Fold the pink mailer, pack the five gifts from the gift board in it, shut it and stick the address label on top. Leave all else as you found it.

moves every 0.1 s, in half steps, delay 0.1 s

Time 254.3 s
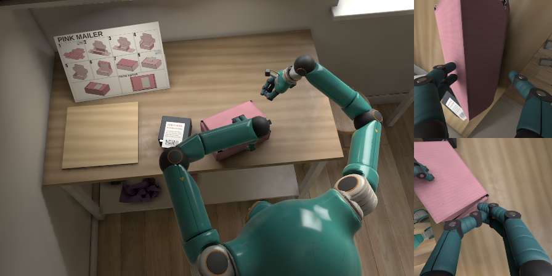C564 R549828457454588508517500599000t500502641i512498643m488499643e633806414 L527838416486594531538534414099t500559646i512442647m488442647e468776364

L510494475471500488500
L510516481474500489500
L508528485477500489500
L506530489478500490500
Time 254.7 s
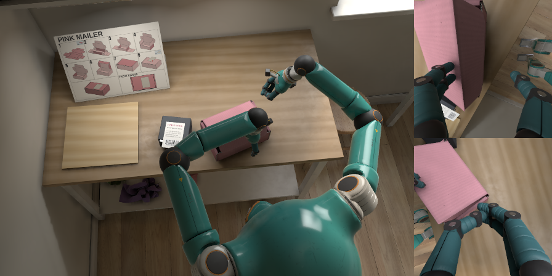C564 R549828457454588508517500599000t500502641i512498643m488499643e633806414 L530838410495599511541512409101t500559646i512441647m488442646e469779365

L503532492483500493500e503520503
L503536492490500495500e501518501
L503536495495500497500i500502500
L503536497
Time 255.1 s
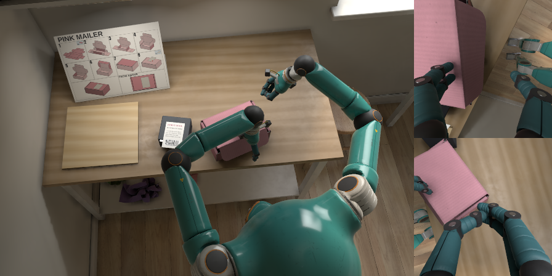C564 R549828457454588508517500599000t500502641i512498643m488499643e633806414 L531844408499600501541501409102t500559646i512440646m488441646e469783365

L501542499i500503501m500502501
L500544500m500503501
L500536500i500504501
Li500505502m500504502
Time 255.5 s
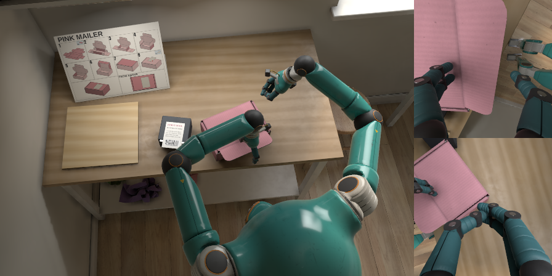C564 R549828457454588508517500599000t500502641i512498643m488499643e633806414 L531849408499600503541503409103t500559646i512439646m488439646e469786365

Li500506502m500505502
hold
Li500506501m500505502
Li500507501m500506502
R498504507500500503500
R486526529499494511500 L500508500
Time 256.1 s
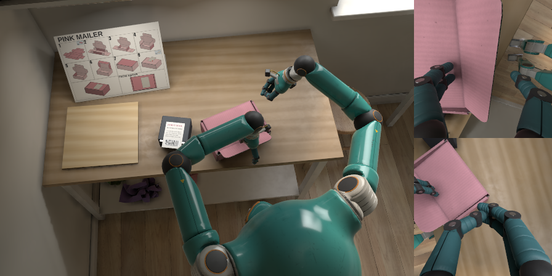C564 R549828457454588508517500599000t500502641i512498643m488499643e633806414 L531849408498600504542504409102t500560646i512441646m488441646e469786365

R473550554500486521500 L499498501i500507502m500506502
R466560565500482527500 L497484503
R466560565501482528500 L497470503i500504501m500506501
R467558562503484527500 L497462503500500500500
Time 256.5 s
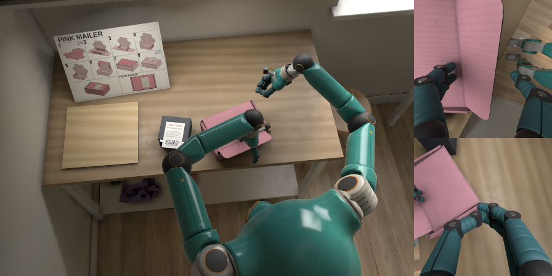C564 R543838468439580502506503600000t500502641i512498643m488499643e624815414 L530847409499600501541501409097t500560646i512446648m488445648e469784365

R468558560503484527500 L498466504505500503500i500500499m500501500
R466560549501484526500 L498480504i500499500m500497499
R464556535501486523500 Li500497500m500496499
R457558514502488520500 Li500496500m500496499
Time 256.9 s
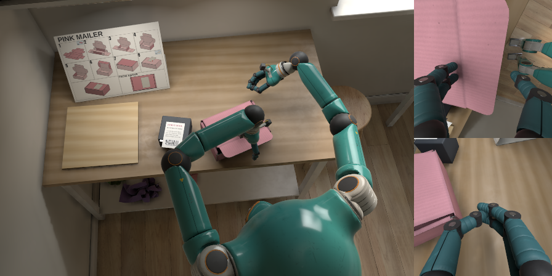C564 R535851479425566493493502600000t500502641i512498643m488499643e608817416 L530841409498600503541504409097t500560646i512446647m488445648e469781365

R448558490502490517500 Li500496499
R448550471502492514500 Li500496499
R458532465501496507500 Li500497499
R475514472
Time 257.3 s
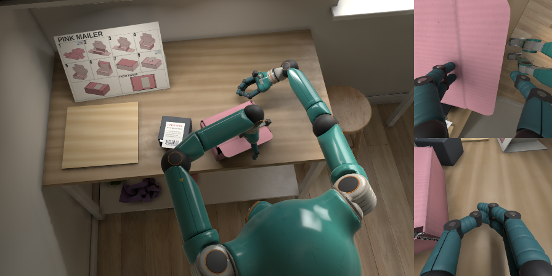C564 R523862475418556488486500599000t500502641i512498643m488499643e599822413 L530841409498600503541504409100t500559646i512442647m488442647e469781365

R490504485
Li500501500
hold
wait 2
R500500497 L501496504489500491500
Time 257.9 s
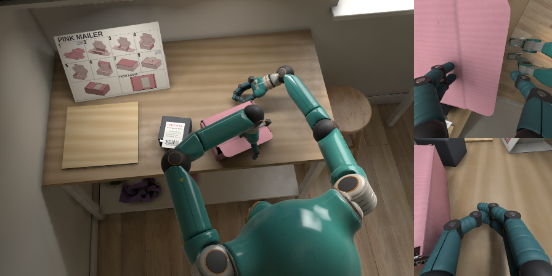C564 R522862473418556488486500599000t500502641i512498643m488499643e600824413 L530841409498600503541504409101t500559646i512442646m488442647e469781365

L504492510478502482500
R500502497 L505492512474502477500
R502502496 L508494515476502479500
L514500522485500484500
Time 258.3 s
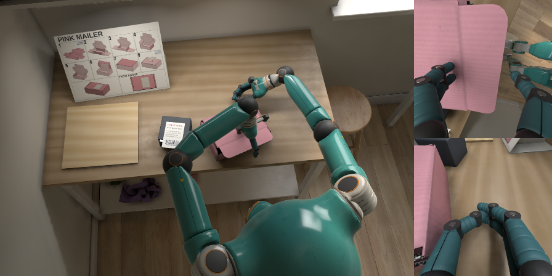C564 R522863473418556488486500599000t500502641i512498643m488499643e602825412 L531839411511599488539485409101t500559646i512442646m488442647e472785366

R503500497 L525506528498500489500
R502500496 L528510531503500492500
R502502496 L528510531505500493500
L529508530506500495500e532498506
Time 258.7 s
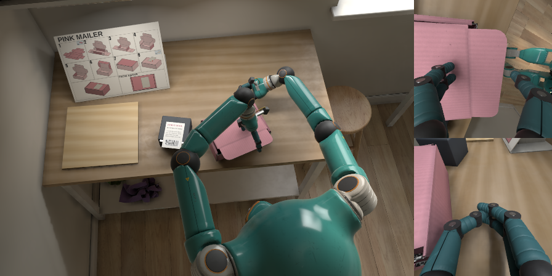C564 R522862472418556488486500599000t500502641i512498643m488499643e602825412 L536840417519597485537479410101t500559646i512442646m488442647e479787368

L532506527507500496500
L532506527509498498500
L530510524510498499500
R500500500 L522512518517498504500
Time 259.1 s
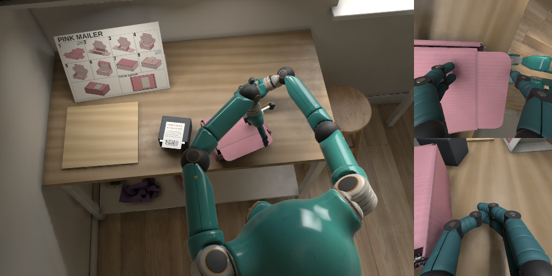C564 R522863472418556488485500599000t500502641i512498643m488499643e602825412 L544842424522597492538484409100t500559646i512442646m488442647e486787369

L511514512521496508500
L505510506515498505500
L501504501
Lm500500499
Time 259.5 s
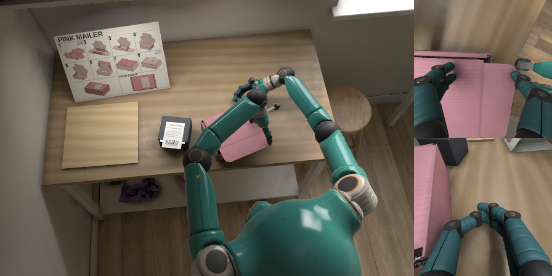C564 R522863472418556488485500599000t500502641i512498643m488499643e602825412 L546844426518598502539495408100t500559646i512442646m488442647e485787369

hold
hold
hold
Lm500500501
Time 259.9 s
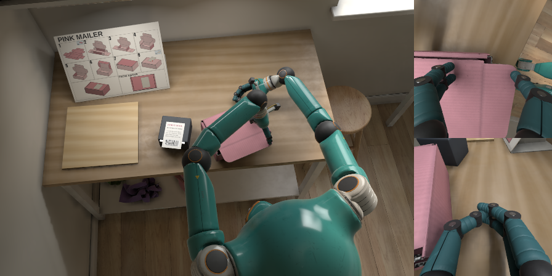C564 R522863472418556488486500599000t500502641i512498643m488499643e602825412 L545844426518598502539495408101t500559646i512442646m488442646e485787369

L497502500499498501500
hold
L500502500500500500500
Lm500501500
hold
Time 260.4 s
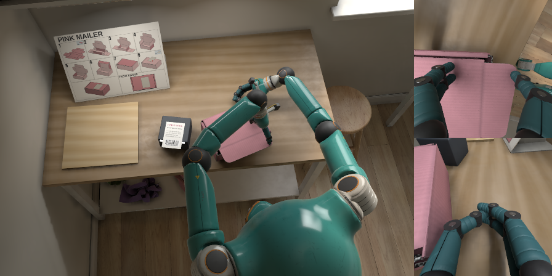C564 R522863472418556488486500599000t500502641i512498643m488499643e602825412 L545844426518598503540495408101t500559646i512442646m488442647e485787369

L499504499503500500500
L500510494508500503500
L502512493514498506500
L502512493519496510500
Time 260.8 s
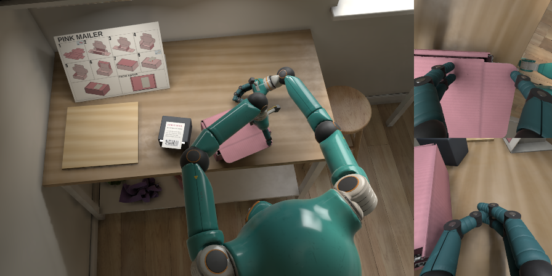C564 R522863472418556488486500599000t500502641i512498643m488499643e602825412 L545846425515599509540502409101t500559646i512442646m488442646e482787369

L500510494523496511500m500501501e480486496
L499508496526496511500e482482497
L497506500525494510500
L496504501524494508500t500499500
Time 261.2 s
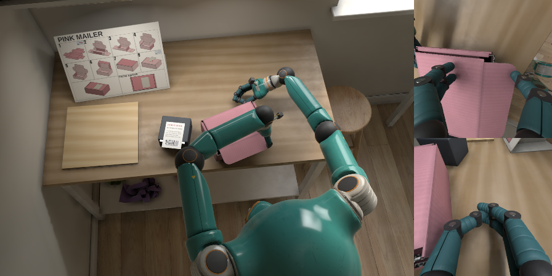C564 R522863472418556488486500599000t500502641i512498643m488499643e603826412 L545848425505595529543525413101t500560646i512442646m488442647e479784368

L496502504522496510500m500500499
L495502507518498508500
L494502511514498506500t500498500
L492498512510498505500m500499500
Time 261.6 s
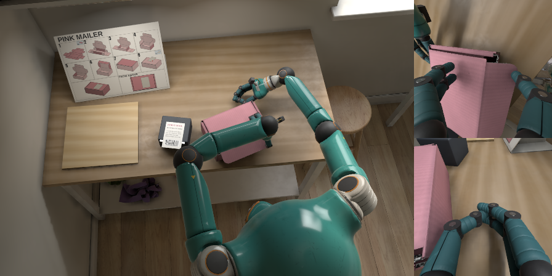C564 R522863472418556488486500599000t500502641i512498643m488499643e603826412 L544848426500592540543536417102t500561645i512442646m488443646e478783368

L494498511507498505500
Lt500496500
Lt500495500
Lt500494501
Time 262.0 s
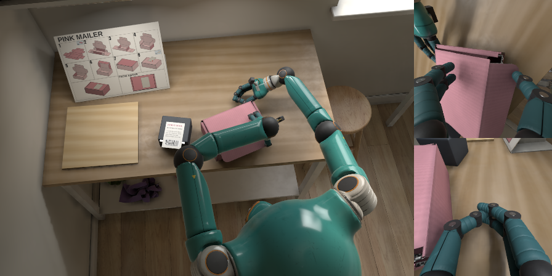C564 R522863472418556488486500599000t500503641i512498643m488499643e602825412 L543847427498591542543539419103t500562644i512442646m488442646e479782368

Lt500494501
Lt500494501
L498500504t500494501
L495496510
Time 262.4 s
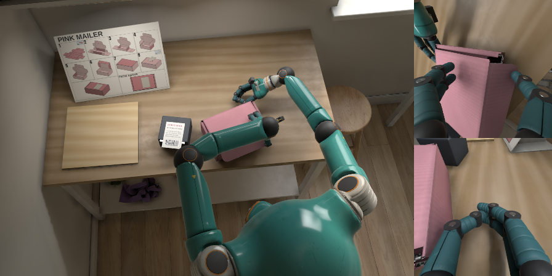C564 R522863472418556488485500599000t500503641i512498643m488499643e602825412 L543847428498591542543539419101t500560645i512442646m488442646e479782368

L492492515
L492486515500500500500t500494501
L492480515499502499500t500494502
L493478517496502498500
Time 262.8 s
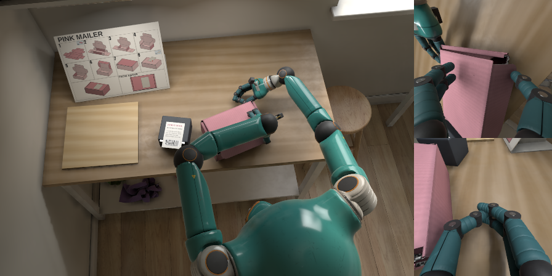C564 R522863472418556488485500599000t500503641i512498643m488499643e602825412 L542844430499591542543538418100t500559645i512442646m488442646e479781368

L493478519493502498500
L493482519490502495500
L492484521489502494500
L490486522488502495500
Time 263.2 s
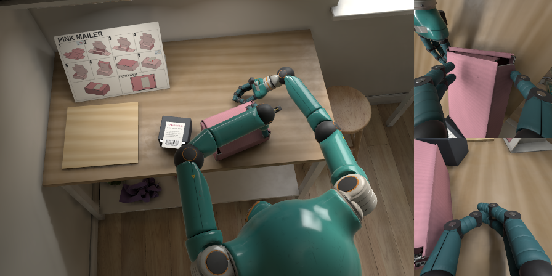C564 R522863472418556488485500599000t500503641i512498643m488499643e602825412 L541840434502594535543531415101t500560646i512442646m488442646e479781368

L492488524489502497500t500494500
L493494519490502495500
L495498515493502495500
L497498511
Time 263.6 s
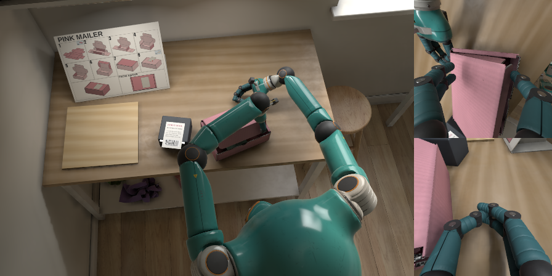C564 R522863472418556488485500599000t500503641i512498643m488499643e602825412 L539839437506596528542523412099t500558646i512442646m488442646e482781369

Le503494500
Lt500496500
Lt500497500
hold
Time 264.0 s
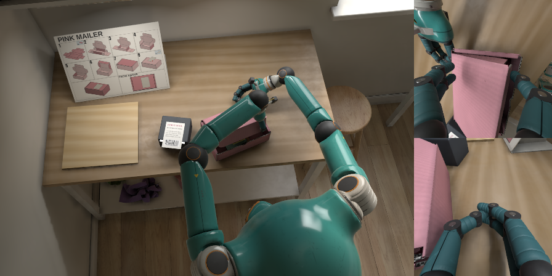C564 R522863472418556488485500599000t500503641i512498643m488499643e602825412 L539839438506596527542522412099t500558645i512442646m488442646e483780369

L500504500499500499500
L501514499
L503520497499500499500t500498501
L503522497496500498500
L503520497496500498500
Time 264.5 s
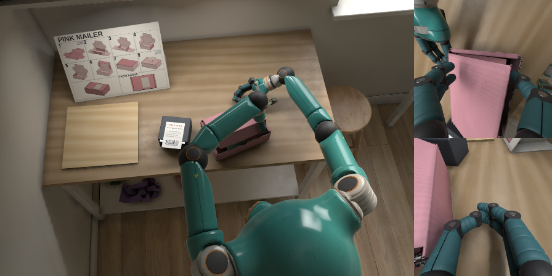C564 R522863472418556488485500599000t500503641i512498643m488499643e602825412 L539842437507596526542521412100t500559645i512442646m488442646e483783369

L503518497496500498500
L503512497495502497500t500500501i500498500m500498500
L503506495490502495500
L505502493489502494500t500504500i500496500m500496500
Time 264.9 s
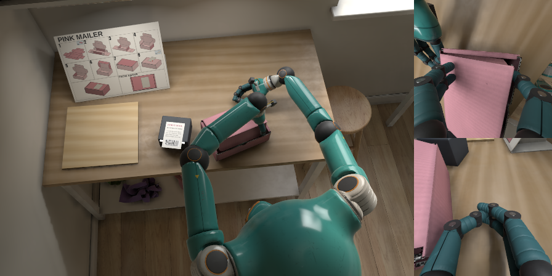C564 R522863472418556488485500599000t500502641i512498643m488499643e602825412 L540845436509597522542516411100t500558646i512441647m488441646e484785369

L506504492489502494500t500505500m500496500
L505506493489502497500t500503500
L506508492489502497500m500500501
L505510493490502495500t500501499
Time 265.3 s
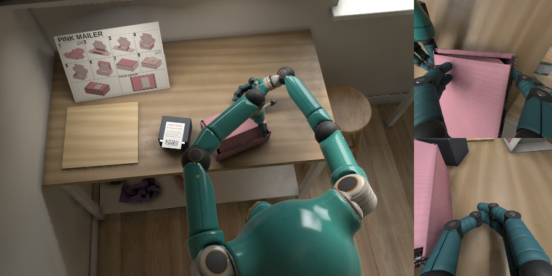C564 R522863472418556488485500599000t500503641i512498643m488499643e602825412 L541845435512598514541508409111t500563646i512437646m488434645e485786369

L504510496489502494500m500504501
L504510496490502495500m500505502
L504510496490502495500m500506502
L504508496492502497500m500507502
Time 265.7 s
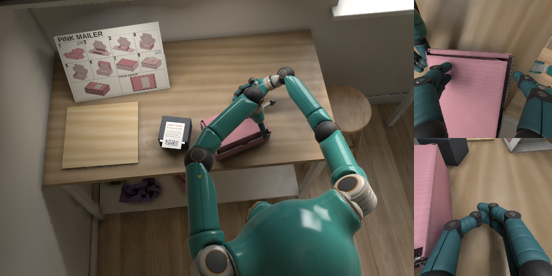C564 R522863472418556488485500599000t500502641i512498643m488499643e602825412 L541846434515598509541502409112t500564645i512437646m488433646e487787369

Lm500508502
Lm500509502
L501504499m500510502
Lm500511502
hold
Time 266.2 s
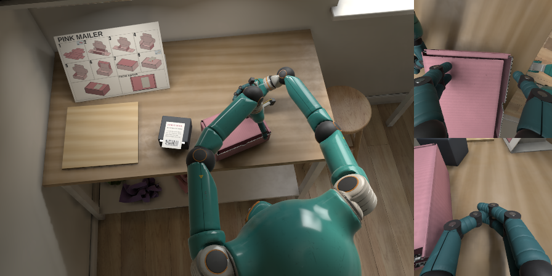C564 R522863472418556488486500599000t500502641i512498643m488499643e603826412 L541846434516599507540500409111t500564645i512437646m488435646e488787370

Lm500511502
L503502497
L503498497m500511502
L503492497m500508502
L501488499
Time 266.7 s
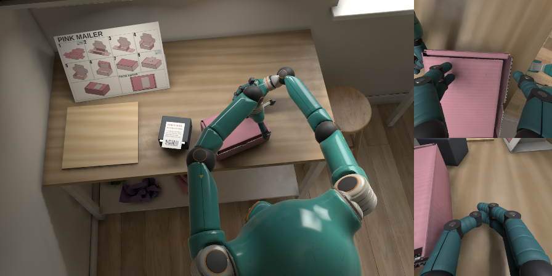C564 R522863472418556488486500599000t500502641i512498643m488499643e603826412 L541846434516599506540499408107t500564645i512437646m488443647e488787370

L500488500m500496500
Lm500493499
Lm500493498
Lm500495499
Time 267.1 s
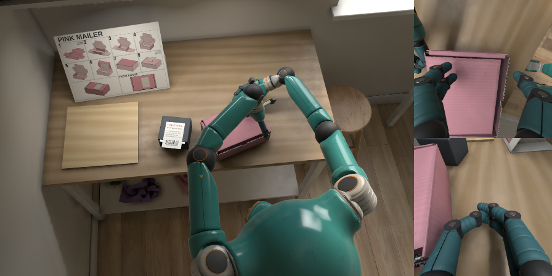C564 R522863472418556488486500599000t500502641i512498643m488499643e603826412 L541844434516599506540499408108t500564645i512437646m488440647e488786370

hold
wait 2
L501500499
hold
hold
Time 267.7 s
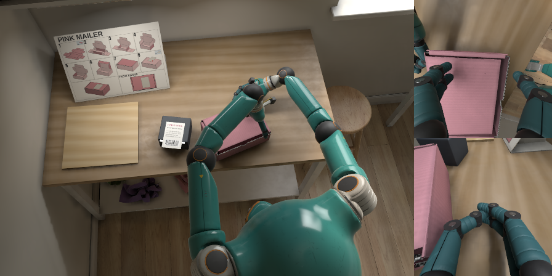C564 R522863472418556488486500599000t500502641i512498643m488499643e603826412 L542844434516599506540499408110t500564645i512437646m488437647e488786370

R507472520497506497500 L501462486501502499500t500496500i500503500m500502500e482474497
R513446536495514491500 L495428473506502500500t500493500i500506500m500504500
R513434526492520485500 L468440467511506503500t500494500m500504500
R508446506488524481500 L443480465515508502500t500493500i500506500m500508500
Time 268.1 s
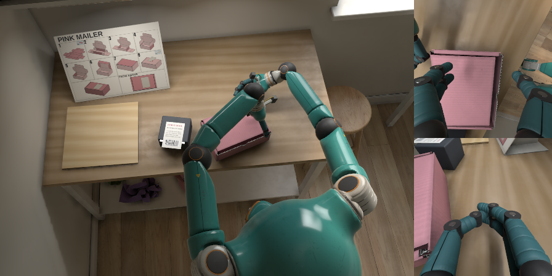C564 R524855477420560492493503600000t500502641i512498643m488499643e604820414 L541834430516598509539502408102t500559645i512441646m488440647e479780368

R504442502490526480500e536476511 L430494469520510501500t500493500i500506500m500510500
R504440499490528480500 L427498469521510503500t500492500i500506500m500507500
R504444496488528481500 L428500467520510504500t500493500i500506500m500504500e411494456
R504448496488528481500 L428500470520510504500t500494500i500506500m500508500e415492450
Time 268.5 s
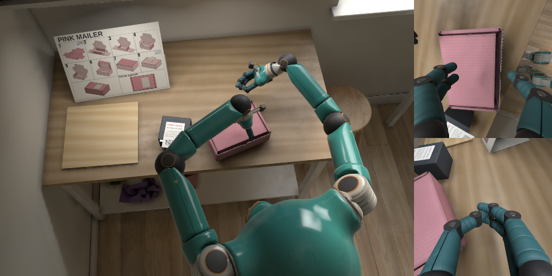C564 R526843477430571502514511598000t500502641i512498643m488499643e610814417 L525833423515596523532517407086t500551645i512448646m488448647e457779360

R503458489488526481500t500513491i500489494m500489494 L431500470520510504500t500494500i500506500m500505500
R503468482487526479500t500499500i500501500m500500499 L430500469520510504500t500494500i500509500m500507500
R503474476487528479500t500486504i500513503m500512503 L430498469521512503500t500494500i500506500m500505500
R503480470490528480500t500488504i500510503m500509503 L430496469521512503500t500494500i500509500m500508500
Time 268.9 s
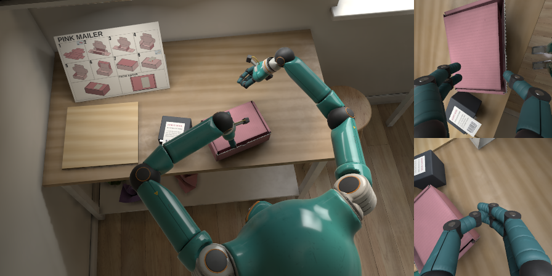C564 R527834474442581509536515592000t500500642i512500644m488501644e611808418 L509833417514592537524533409071t500544645i512456646m488455647e440780347

R502488466490526480500t500485504i500513502m500512502 L428500467520510504500t500496500i500505500m500505500
R504492465488526481500t500489504i500509502m500507502 L428502470520510504500t500493500i500508500m500508500
R502492463488528481500t500492501i500508501m500508501 L427502472521510503500t500495500i500505500m500505500e443498414
R502492463487528479500m500504500 L425500470521510503500t500492500i500508500m500508500
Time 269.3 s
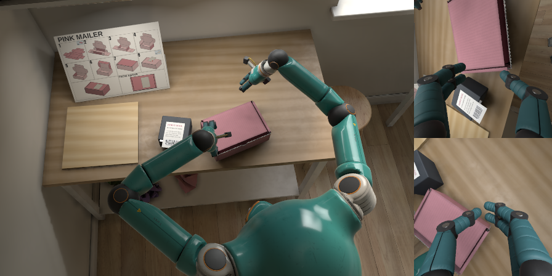C564 R528831466459590513559515580009t500486646i512513647m488513647e610805419 L492832409516584552515550415055t500536645i512465646m488464647e427780329

R501492462487526479500t500494500i500506500m500506500 L427500469521510503500t500497500i500502500m500502500
R499490463488526481500t500497500i500503500m500503500 L428498470521510503500t500488498i500509499m500509498
R499494463489526478500t500496500i500504500m500505500 L425500467522510504500t500495500i500505500m500505500
R499494463489526478500t500496500i500504500 L423502467525510504500t500496500m500505500
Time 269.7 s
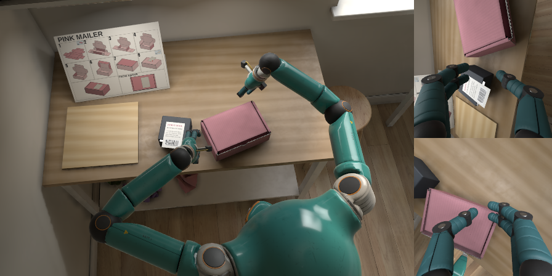C564 R528830459474596511574512566019t500481646i512517647m488517647e604801420 L478832404518576562508562422041t500529645i512470646m488470646e418780307

R499492463488528481500t500496500i500504500m500504500e474472504 L422510470527512503500t500497501i500504501m500504501
R499492463488528481500e478462506 L426522477528514505500i500504500m500505500
R501492465487526479500e476462506 L439534485531514505500t500499500i500501500m500502500
R501494467488524481500e474468504 L450542491534514505500t500488497i500509498m500510498
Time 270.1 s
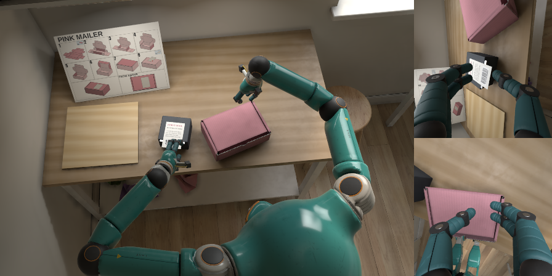C564 R529828450491599507587504549027t500477646i512521647m488521647e599795421 L461835398522562575499577436033t500525645i512475647m488475647e416780288

R500494482494516487500e483480502 L456546496534516505500t500499500i500502500m500502500
Re494492500 L464550502531516505500t500494499i500505499m500505499
L479552519528514505500t500505502i500498501m500498501
L490542533522510504500t500504501
